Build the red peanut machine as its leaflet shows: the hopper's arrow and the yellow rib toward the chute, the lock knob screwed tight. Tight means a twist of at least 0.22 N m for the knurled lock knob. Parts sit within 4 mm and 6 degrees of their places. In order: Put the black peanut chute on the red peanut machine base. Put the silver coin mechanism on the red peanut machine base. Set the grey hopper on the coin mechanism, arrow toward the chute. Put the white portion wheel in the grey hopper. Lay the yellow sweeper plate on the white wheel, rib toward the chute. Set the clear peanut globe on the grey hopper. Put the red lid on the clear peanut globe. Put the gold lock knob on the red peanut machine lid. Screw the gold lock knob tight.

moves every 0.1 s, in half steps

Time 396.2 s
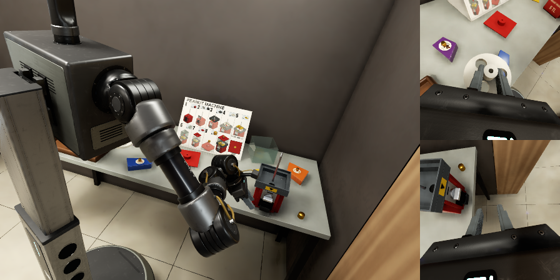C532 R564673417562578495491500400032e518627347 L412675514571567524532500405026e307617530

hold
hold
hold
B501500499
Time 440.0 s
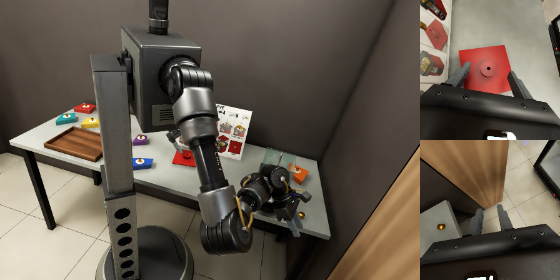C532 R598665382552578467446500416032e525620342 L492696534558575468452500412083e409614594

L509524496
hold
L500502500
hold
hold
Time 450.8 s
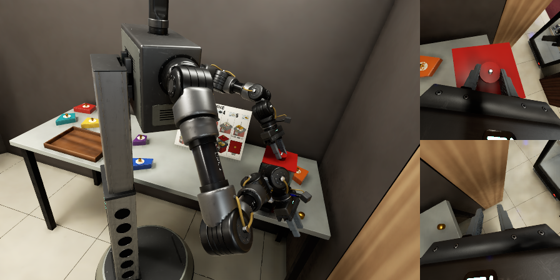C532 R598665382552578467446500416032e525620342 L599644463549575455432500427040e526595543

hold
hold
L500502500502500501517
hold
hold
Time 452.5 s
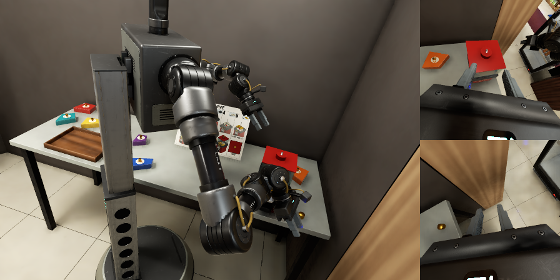C532 R598665383552578467446500416032e525620342 L573618481557562447434496425057e514596571

L413434526494492490500
L423440519496492491500
L435446514499492493500e516424522
L453456508502492496500e529402514
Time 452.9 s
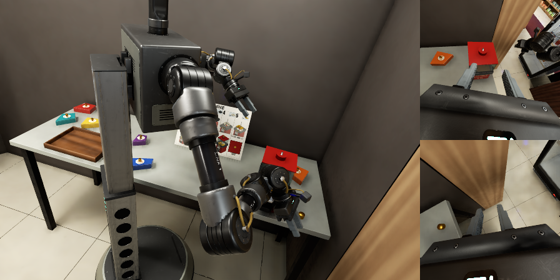C532 R598665383552578466446500416032e525620342 L558606485564557449438499421057e513586578

L471466503502494496500e524404510
L487482500
hold
hold
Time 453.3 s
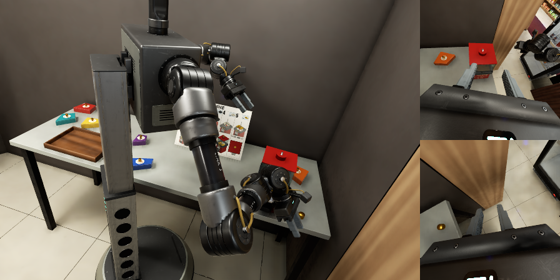C532 R598665382552578467446500416032e525620342 L556603485566557451440500420057e516574579

hold
R500502500 L499502502
R500512500e499514502 L498510499e503506499
R500526500e500526500 L498524499e503520499
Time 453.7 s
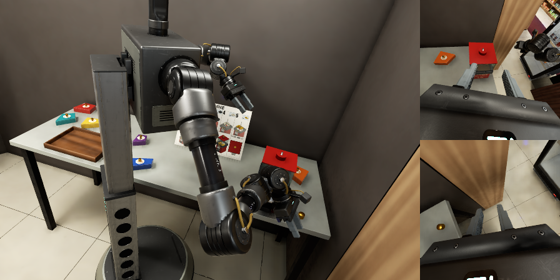C532 R598666382552578467446500416032e524621342 L556604485566557451440500420057e516575580

R500538500e500538500 L500538500e503536499
R500548500e497546501 L502550501e498550499
R500556500e496552503 L502556501e497558501
R500554500e496550503 L500554500e498556499
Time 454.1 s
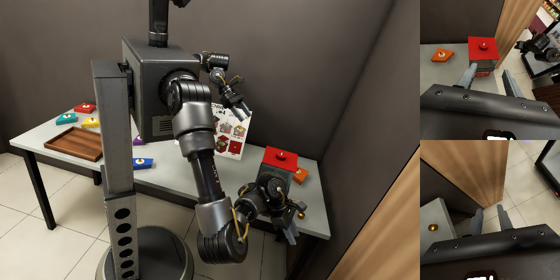C532 R598678382552578466446500416032e524630342 L556615485566557451440500420057e516584580

R500546500e499546502 L499548502e500548500
R500546500e500546500 L498546499e500548500
R500544500e500544500 L498546499e501544498
R500544500e500544500 L500544500e501542498
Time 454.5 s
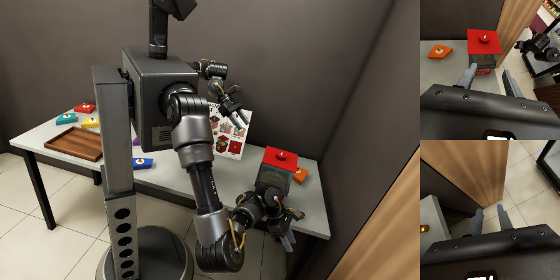C532 R598686382552578466446500416032e524640343 L556623485566557451440500420057e516595580

R500544500e500544500 L499544502e501544498
R499544502e500544500 L499544502e501546498
R499542502e500544500 L500542500e501542498
R500542500e500544500 L500542500e501542498
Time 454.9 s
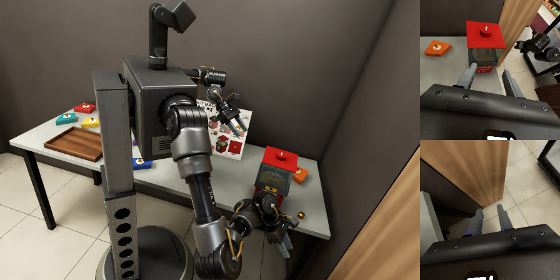C532 R598696382552578466446500416032e524649343 L556633485566557451440500420057e516604580

R498544499e500544500 L500544500e503542499
R500536500e504540497 L500536500e505532498
R500522500e504528496 L500522500e505518498
Re504512497 L500510500
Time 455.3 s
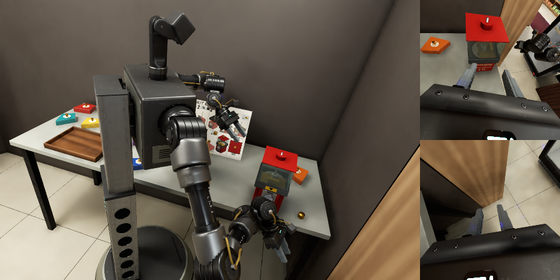C532 R598703382552578467446500416032e524657342 L556640485566557451440500420057e516610579

R500502500
hold
hold
hold
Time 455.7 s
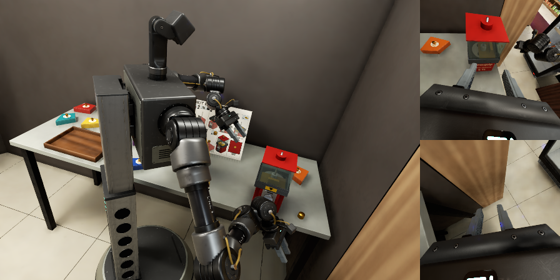C532 R598702382552578467446500416032e525658342 L556640485566557450440500420057e516611580

R510502503497492496536 L500500500
R522502509493484492500
R531500514486474488500
R538498517482468487500
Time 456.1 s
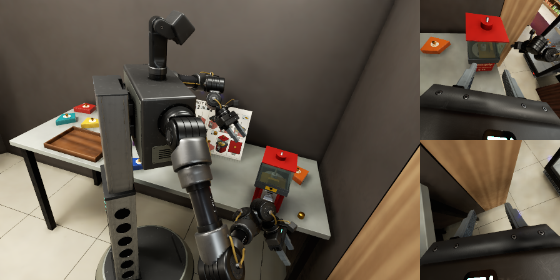C532 R603703384561573469458496409068e527655341 L556640485566557451440500420057e516611580

R542500519482466487500
R541500521482466487500
R537500519479466487500
R537498516479466487500
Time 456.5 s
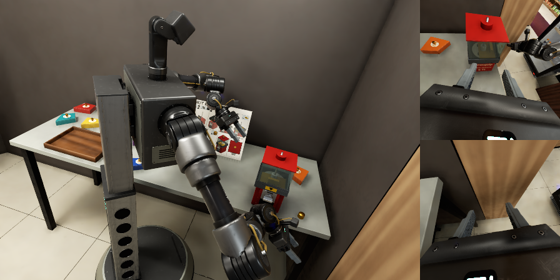C532 R611703388574562475480486403068e541643339 L556640485566557451440500420057e516611580

R534500517479468489500e538480514
R532500516478468491500
R534498517476468490500
R533500519476468490500
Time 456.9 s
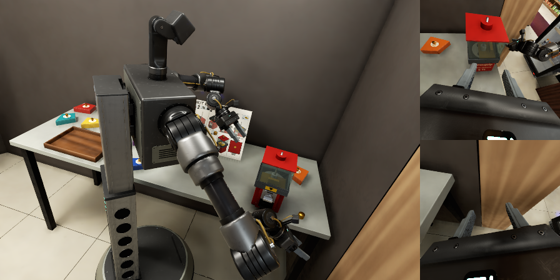C532 R619703391583553484500471404068e546640341 L556640485566557451440500420057e516611580

R533500519476470490500
R533500519475470492500
R531498518474470494500
R532498516474468494500
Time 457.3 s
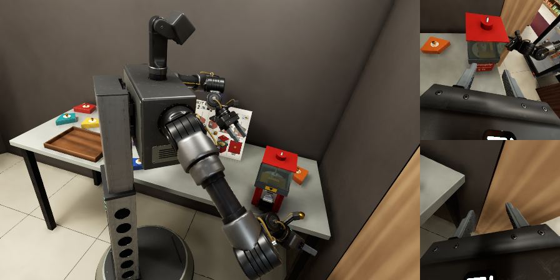C532 R625703395588547492516455412068e548640343 L556640485566557451440500420057e516611580

R532498516473468495500
R531500518471470495500
R531500518471470495500
R529500519473470495500
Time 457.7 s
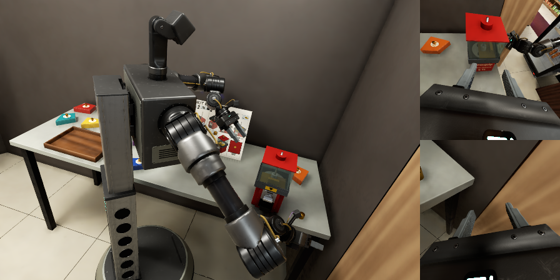C532 R631703398590543503532438428068e550639343 L556640485566557451440500420057e516611580

R529498517472472497500
R527500518471472499500
R527498518471470499500e519480503
R529498519471470499500e521478504
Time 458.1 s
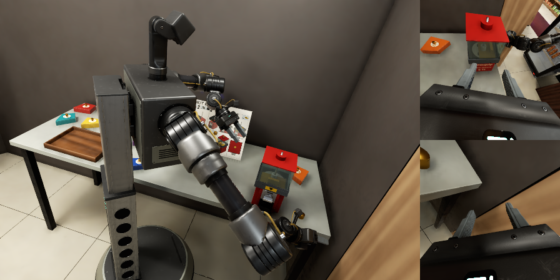C532 R638703402589543514545423454068e553636344 L556640485566557451440500420057e516611580

R529498519473472500500
R527498518472472502500
R525498517470470501500
R525496517470470501500
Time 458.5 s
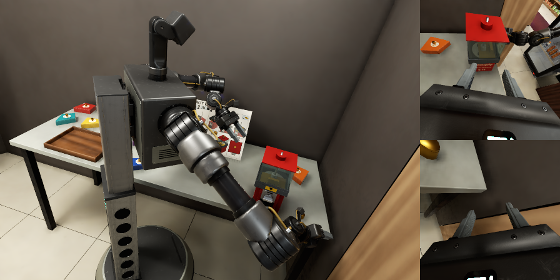C532 R643702406586547522551417477068e557632345 L556640485566557451440500420057e516611580

R524496519472472502500
R524494519472472502500
R521494520471472503500
R520492519471472503500
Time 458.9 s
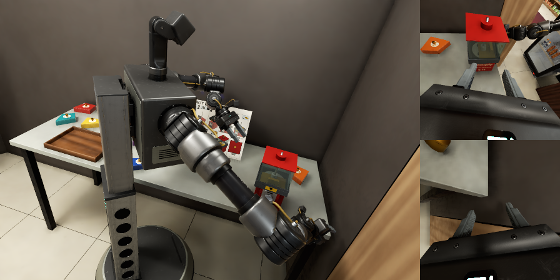C532 R649701410579554529554416509068e561628347 L556640485566557451440500420057e516611580

R517492520471472503500
R513490522472470506500
R511486523472470506500
R506482523472470506500
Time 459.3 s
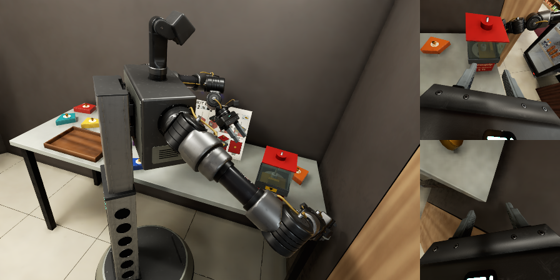C532 R652699414570563533552423537068e565624350 L556640485566557451440500420057e516611580

R497482523472472506500
R492482521472472506500
R487482521474470507500
R484484519474470507500e520468514
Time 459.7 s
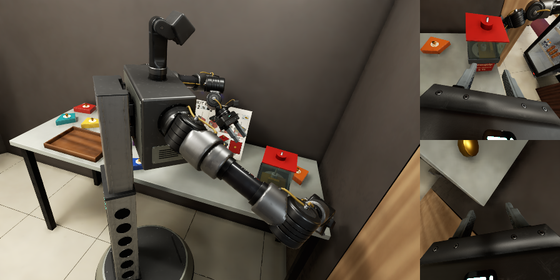C532 R650696419560572534545434561068e569619353 L556640485566557451440500420057e516611580

R481486520474470507500
R481486520474468507500
R479488519475468510500
R480490517475470510500
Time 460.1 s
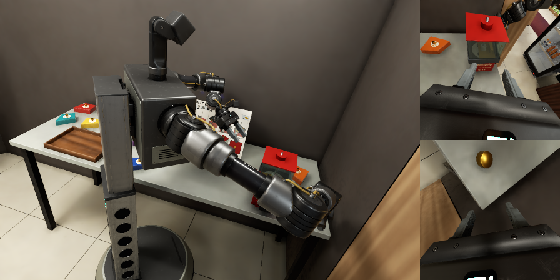C532 R646693422548582532532450580068e573613357 L556640485566557451440500420057e516611580

R479492519475470510500
R478492520475468510500
R478492520477468511500
R480494521478468509500
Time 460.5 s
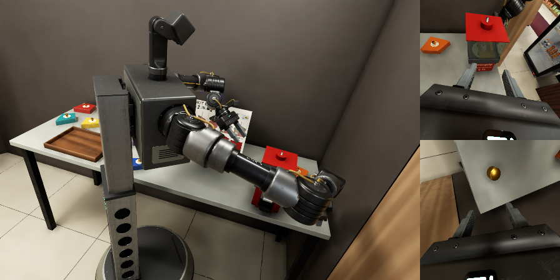C532 R642692426537589527517464592068e578609363 L556640485566557451440500420057e516611580

R480496521478468509500
R483498520478468512500
R485498521478466512500
R484500523478466512500
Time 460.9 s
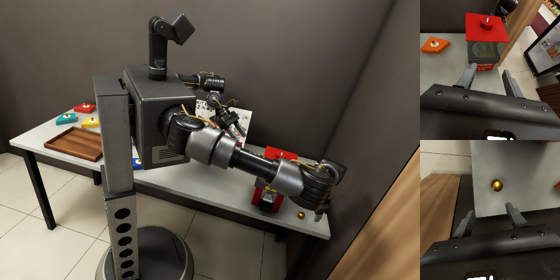C532 R638691431523595520494481598068e582606373 L556640485566557451440500420057e516611580

R486500524478466512500
R488500523481466511500
R489502521483466512500
R491502522483466512500
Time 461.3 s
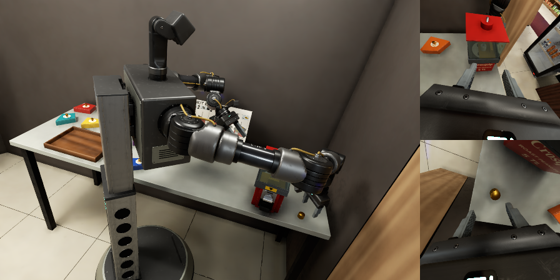C532 R636692436512599511470493595068e587603386 L556640485566557451440500420057e516611580

R493504523483466512500
R494504521483468512500
R495504518486472511500
R496506512489476508500
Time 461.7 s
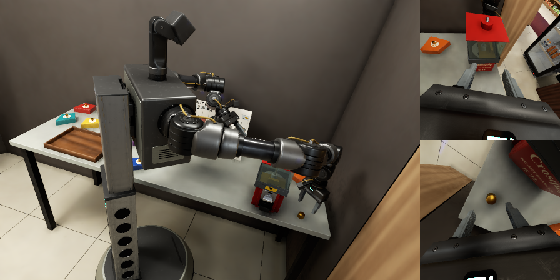C532 R635693440502600502450499587068e589602401 L556640485566557451440500420057e516611580

R498520508495484506500
R499534506496492503500
R499544502
R499540502
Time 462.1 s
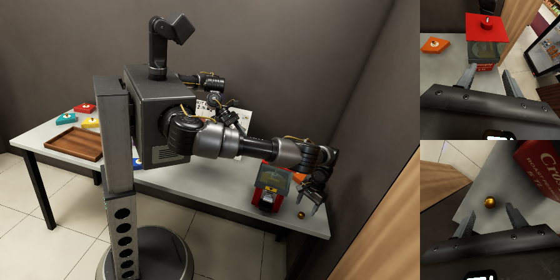C532 R635700441500600500446500584068e589605408 L556640485566557451440500420057e516611580

R500528500500500500500
R500512500
R500502500
hold
hold
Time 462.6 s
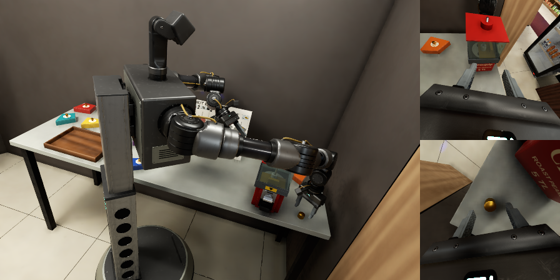C532 R634702441500600500445500584068e588608410 L556640485566557451440500420057e516611580

R500518500500500500485
R500536500
R498540499
R502530501
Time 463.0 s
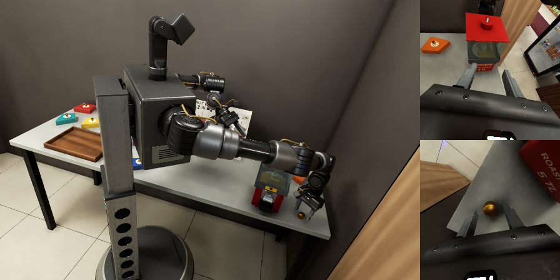C532 R634708441500600500445500584052e587612412 L556640485566557451440500420057e516611580

R500518500
hold
hold
hold
hold
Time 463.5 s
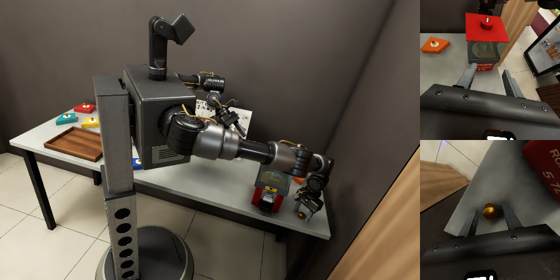C532 R634710441500600500445500584053e587613413 L556640485566557451440500420057e516611580

hold
R500498500500500500460
R500498500500500500460
R500500500500500500460
R500500500500500500464
